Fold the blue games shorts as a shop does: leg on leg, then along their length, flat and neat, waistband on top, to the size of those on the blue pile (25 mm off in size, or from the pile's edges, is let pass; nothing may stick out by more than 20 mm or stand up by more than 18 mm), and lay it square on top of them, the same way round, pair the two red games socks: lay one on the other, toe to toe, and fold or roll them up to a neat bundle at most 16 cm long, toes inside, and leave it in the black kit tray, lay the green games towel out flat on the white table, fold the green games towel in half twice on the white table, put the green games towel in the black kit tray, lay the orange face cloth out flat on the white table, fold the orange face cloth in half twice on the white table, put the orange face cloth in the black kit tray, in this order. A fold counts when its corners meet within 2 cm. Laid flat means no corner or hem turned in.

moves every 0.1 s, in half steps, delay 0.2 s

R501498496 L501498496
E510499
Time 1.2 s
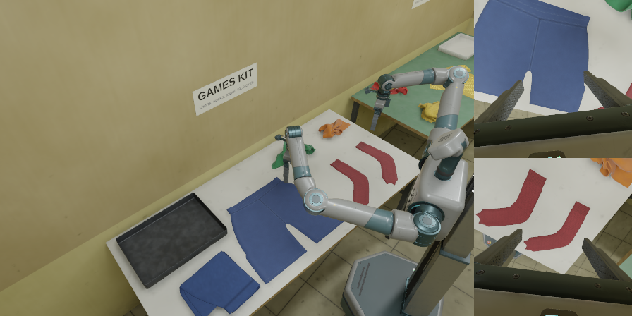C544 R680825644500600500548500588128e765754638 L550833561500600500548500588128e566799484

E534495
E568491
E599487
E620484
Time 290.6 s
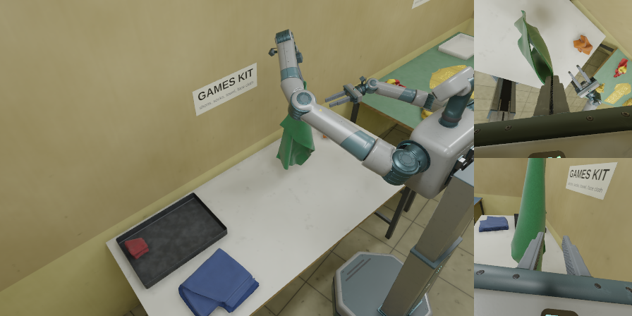C544 R610792652406518472472500596040e751789636 L565736622534593515522476595002e552706533

R510506480 L510504477501536508500
R510508480 L509504479501536508500
R507506480500498503500 L509504479500536507500
R509508479 L509504479500538507500
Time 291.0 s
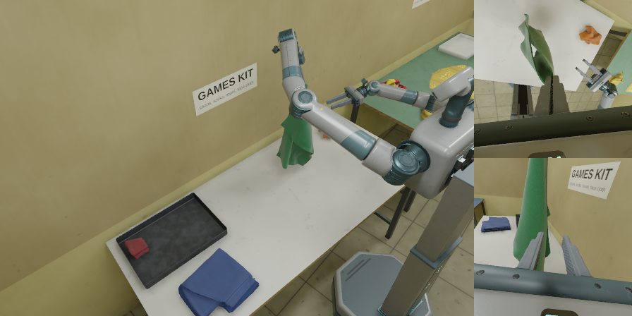C544 R611793649406517472471500596040e753790635 L567737619532594509542478588002e553705534

R509508479 L510504477498538509500e516490509
R510508480 L509504479500536510500e513482502
R510506480 L509502479501536508500e512480504
R510506480499500502500 L507502478501536508500e510482503
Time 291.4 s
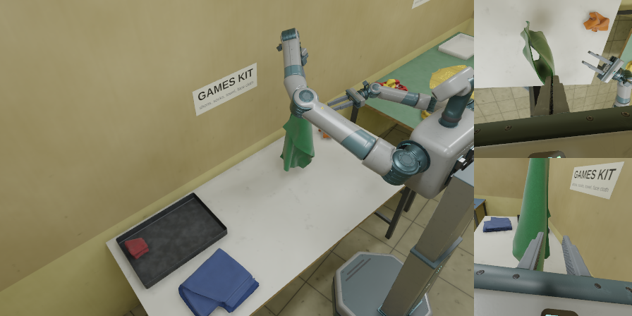C544 R613795646406516471471500596040e755792633 L568738616528596501564481575002e555704535

R509508479499498502500 L507502478501536508500e510482503
R507508480 L506502479501536508500e512482504
R509508479500498503500e504506495 L507504480500536507500e512482504
R510508480e506506495 L506502482500536507500e512480504
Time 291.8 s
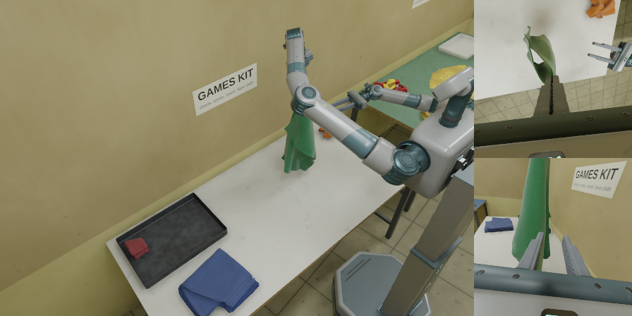C544 R614797643406515470470500595040e757793632 L569739613523597496579484560002e556700534

R510508480 L507502480501538508500e510482503
R510506480 L507502480501538508500e512480501
R510506480499498502500 L507502480501536508500e513478500
R509506479 L505500481501536508500e510482503
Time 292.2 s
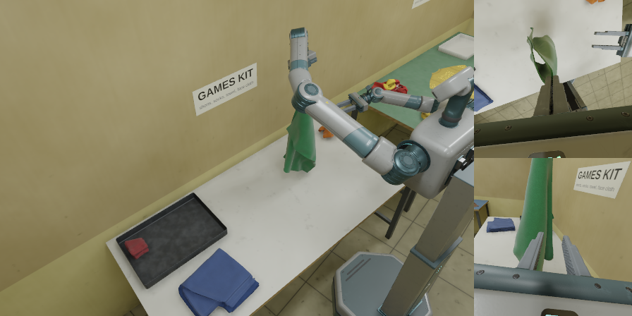C544 R616798641406514470470500595040e759794631 L570740611518598492589487544002e556697533

R509508479 L505500481501536508500e506490502
R507506480 L505500484501536508500e505494504
R509508482500500503500 L505502484500536507500e509488502
R510508480 L505500484500536507500e511480498
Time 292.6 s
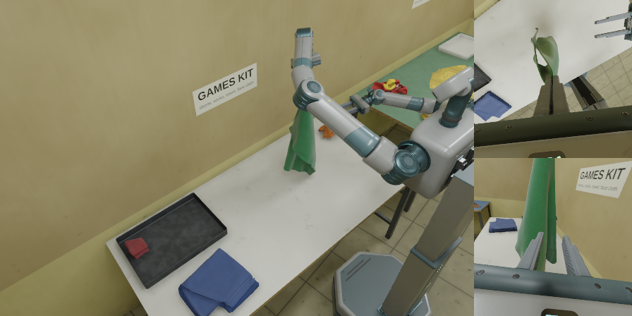C544 R617800638406513469469500595040e761795629 L571740608511599490597492524002e557694532

R509508479 L506500482500536507500e510480497
R509506479499498502500 L506498482501536508500
R509508479 L505500484501536508500
R509508479 L504500485501536508500
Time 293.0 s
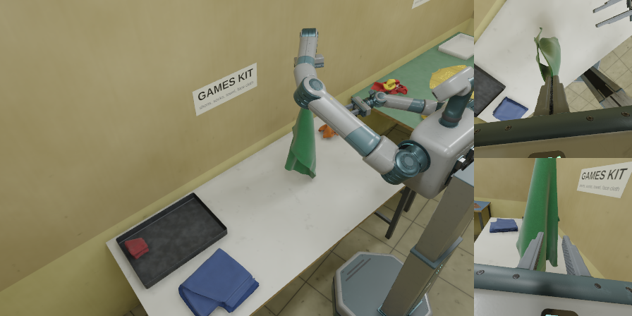C544 R619801635406512469469500595040e763796627 L572741606504599488600496503002e558691531

R509506479500498503500 L504498485501536508500
R509506482 L504498485500534507500e508486496
R508506483 L504496485500530507500e512476494
R505502486 L503496490501522506500e511480496
